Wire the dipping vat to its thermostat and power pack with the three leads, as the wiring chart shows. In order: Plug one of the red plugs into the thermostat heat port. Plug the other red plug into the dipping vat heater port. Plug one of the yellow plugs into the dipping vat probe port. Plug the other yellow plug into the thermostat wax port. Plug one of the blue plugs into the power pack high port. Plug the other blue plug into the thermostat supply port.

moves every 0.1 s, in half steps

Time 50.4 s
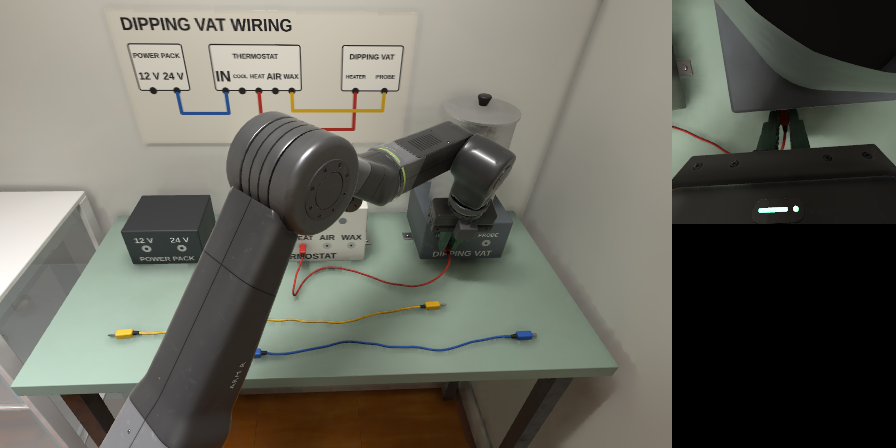C538 R558637408498596528600501505012e489553337

hold
hold
hold
hold
R498500501503500501500
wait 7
R499498498
hold
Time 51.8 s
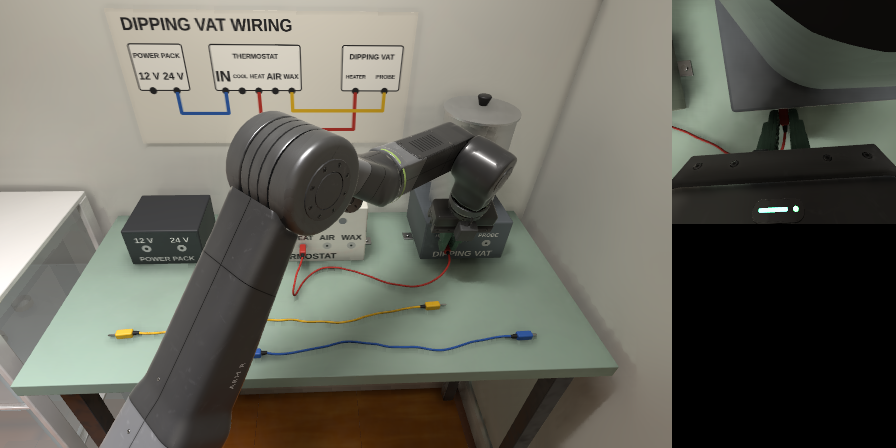C538 R558637408498596529600501505012e489553337

R498498497
hold
R497498495
R499498494
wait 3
R501498493
hold
R500498491
R499498498
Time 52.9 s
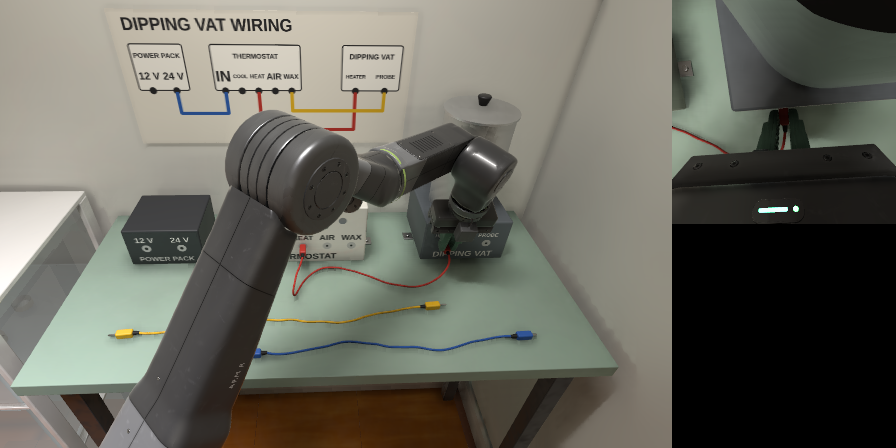C538 R558637408498595530600501505012e489552336

hold
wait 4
R501498497499500498516
hold
hold
hold
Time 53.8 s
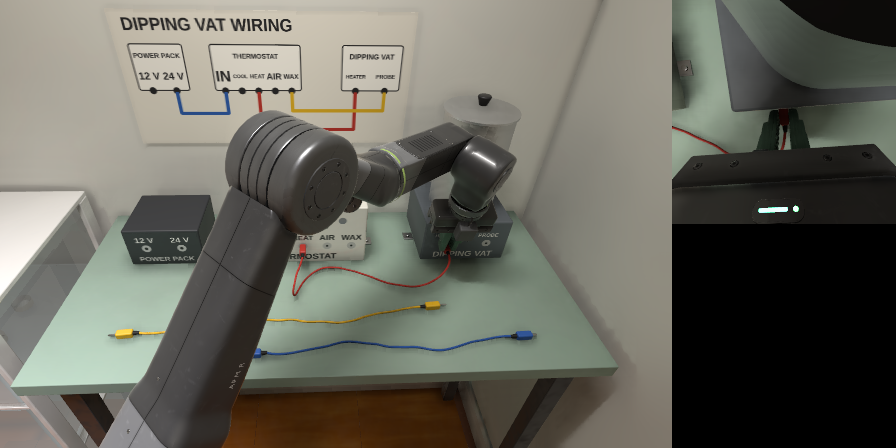C538 R558637408498596529600500506015e489553336

hold
hold
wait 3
R497498499
R496498500
hold
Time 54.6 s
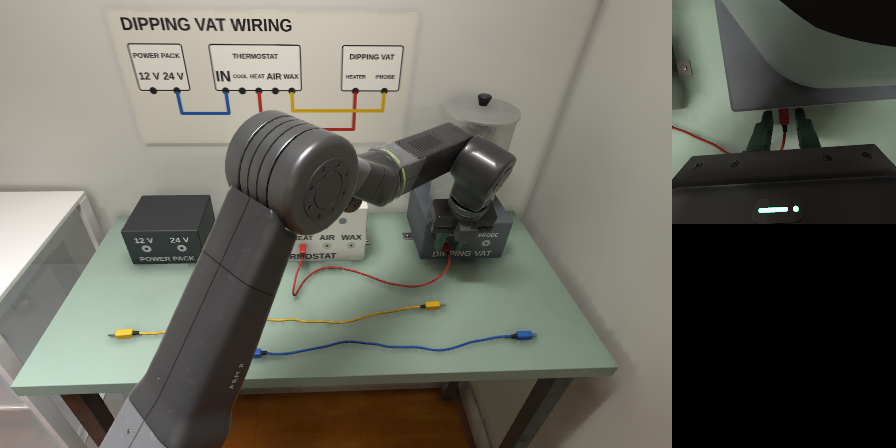C538 R558637408498596529600500505028e489553336

hold
hold
R499488494
R499474487
R498460480
R495454480500502500500
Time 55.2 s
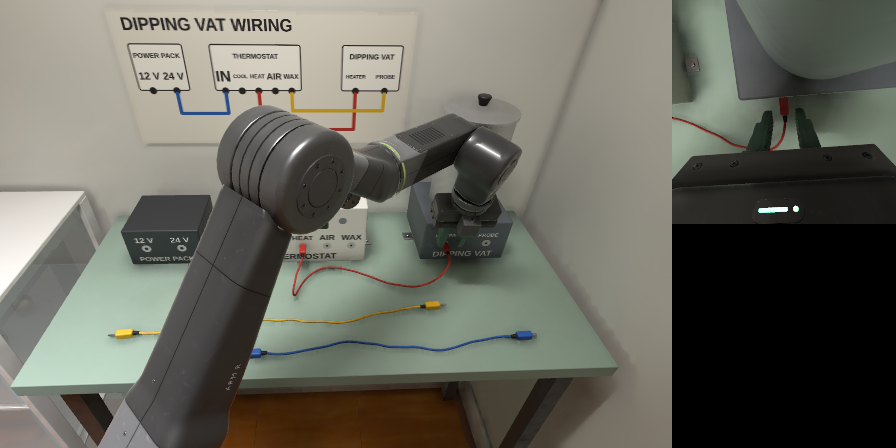C538 R558631405498596529600500505028e488551334

R494466481502510499500
R494486481504520500500
R492498482504526500500
R492500482503530498500
R492500482503530498500
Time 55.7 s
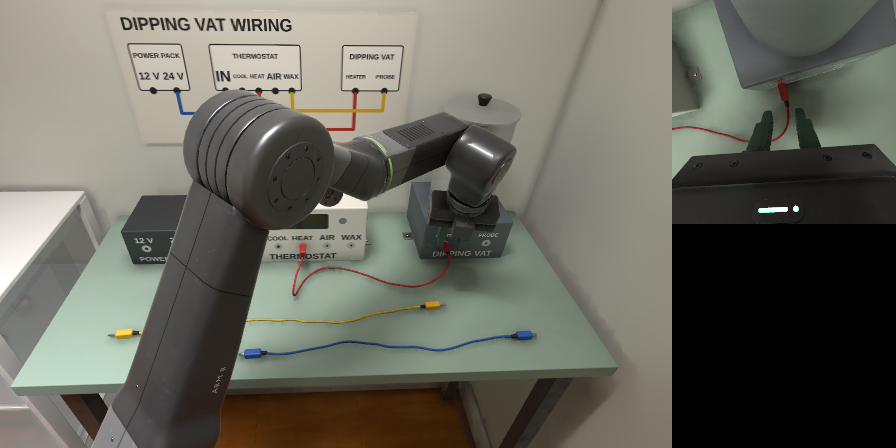C538 R557629400506595532599499483028e483545329

R491498480505528497500
R491498480505528497500
R493498479503530498500
R494500481503530498500
R492498482503528498500
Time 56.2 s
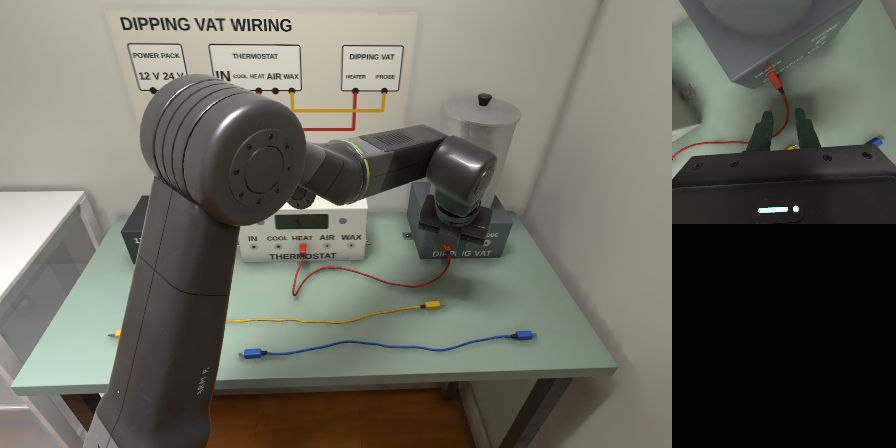C538 R555629395517593533590499457028e477540324

R490498483503528498500
R491498480505528497500
R491498480505530497500
R490498478503530498500
R491500480503528498500
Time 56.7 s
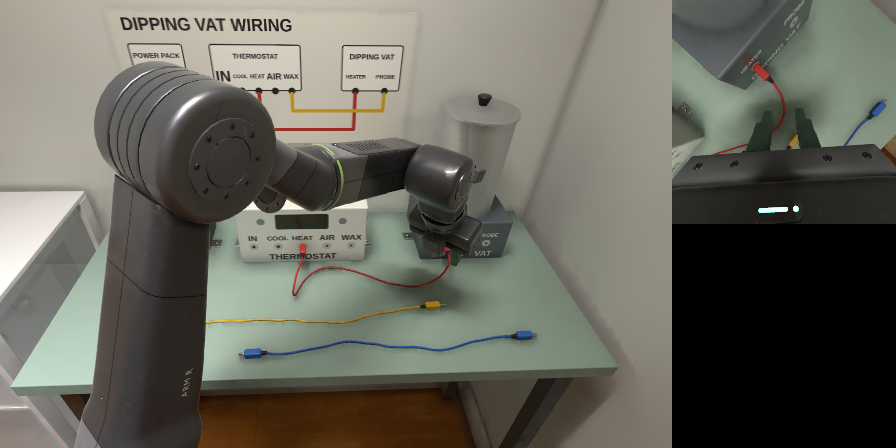C538 R553629390527591530575500434028e472537320

R494502481503528498500
R491508480503530498500
R489514481502530499500
R487514482500530500500
R487514482500530500500
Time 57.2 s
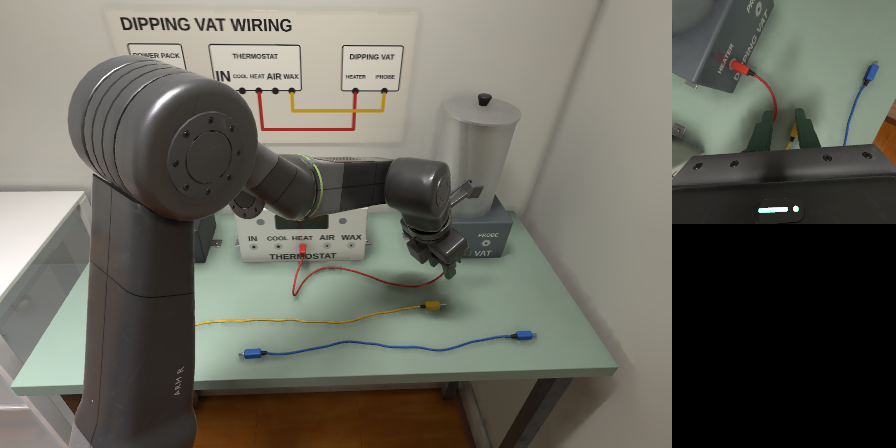C538 R551632385536591523553500415028e469535318

R486516480500528500500
R485516481500528500500
R485516481500530500500
R486514480500530500500
R488514484500526500500
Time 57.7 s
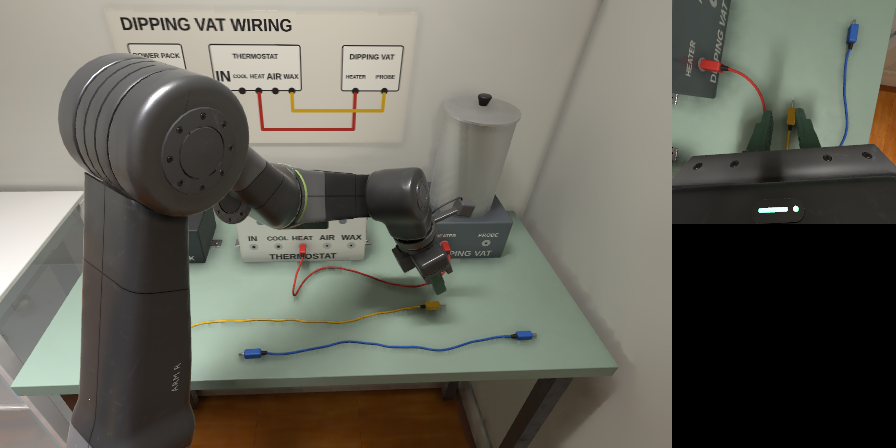C538 R547637380540591512528500404028e467535319

R488512486500524500500
R489508488500518500500
R491506489500512500500
R496502493500508500500
hold
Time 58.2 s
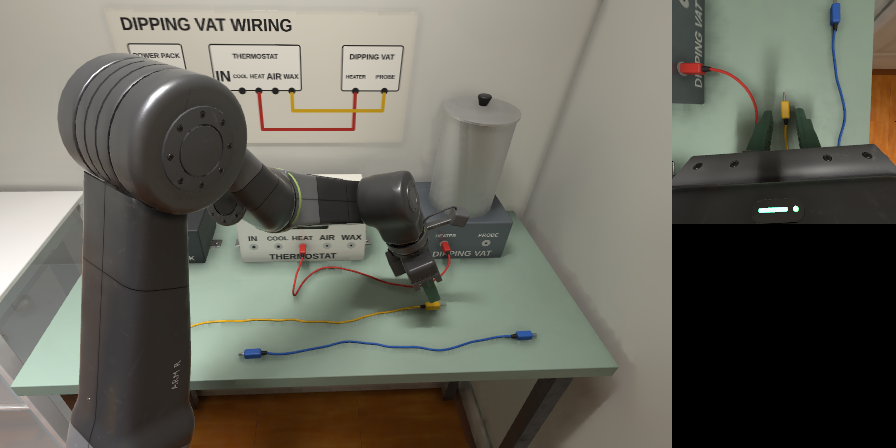C538 R545639378541591507515500401028e466535320

hold
hold
R499504498
R500508500
R502508499500502500500
R502508499
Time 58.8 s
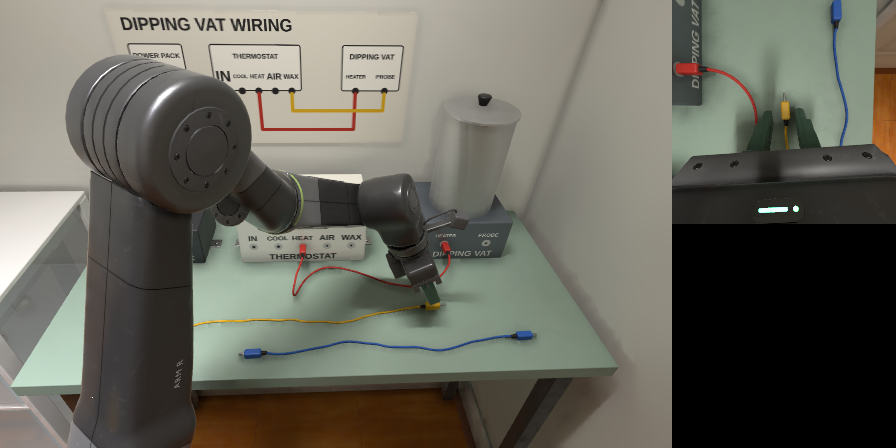C538 R546640378541591506515500401028e467536321

R502508499500502500500
R502510499
R502510499500502500500
R502508499
R502508499502502499500
